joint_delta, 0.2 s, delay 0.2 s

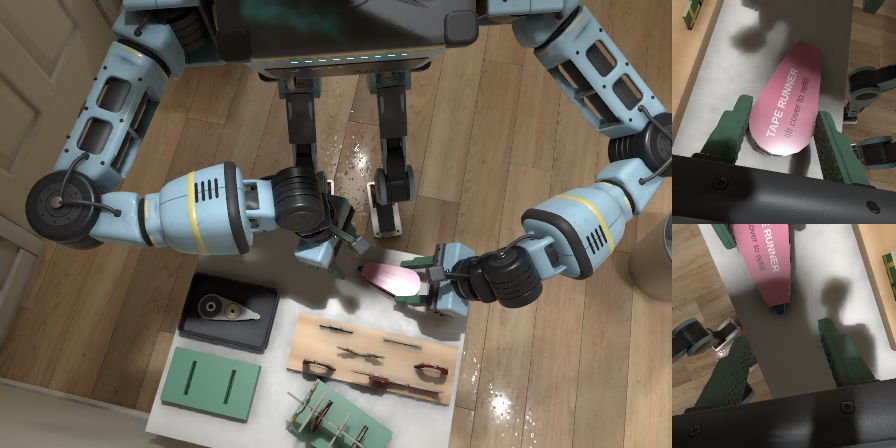R joints 114 30 -94 126 -109 71 -147, 398 -23 855, 14 29 -95, 91 -43 0, 57. L joints 87 45 -72 106 -78 62 -56, 442 79 817, -18 -68 -71, -97 26 0, 52. Torso joints 372. Base. Camera 681 -19 1819, -33 -2 -94, 6 100 -4

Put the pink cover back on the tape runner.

L499496500495501502494490
